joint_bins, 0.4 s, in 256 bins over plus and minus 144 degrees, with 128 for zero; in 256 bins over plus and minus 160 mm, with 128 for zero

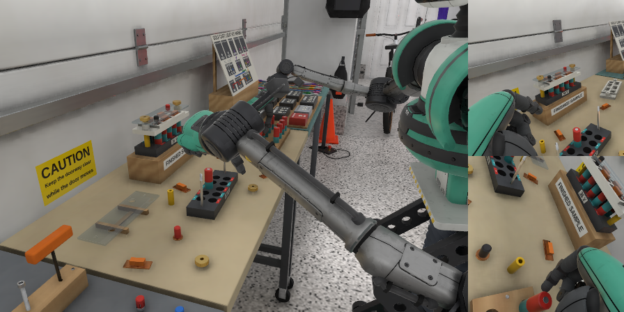R joints 23 58 -6 98 82 -75 -34, 496 -352 917, 0 0 -100, 71 71 0, 18, tips 15 24 124, 15 70 126, 6 44 74, -10 40 66, -21 40 59. L joints 21 61 -6 117 103 -52 0, 470 172 1051, 0 -65 -76, -82 43 -37, 72, tips 15 12 123, 15 -106 124, 6 -43 74, -10 -40 66, -21 -39 60. Torso joints 258. Base. Camera 278 766 1298, 24 -89 -38, -96 -27 0

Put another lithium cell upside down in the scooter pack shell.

128 128 128 128 128 128 128 22 128 133 128 128 122 128 128 128 128 128 128 128 128 128 128 128 124 128 128 130 131 129 127 128 115 129 128 144 129 128 128 128 128 128 128 128 128 128 128 128 128 128
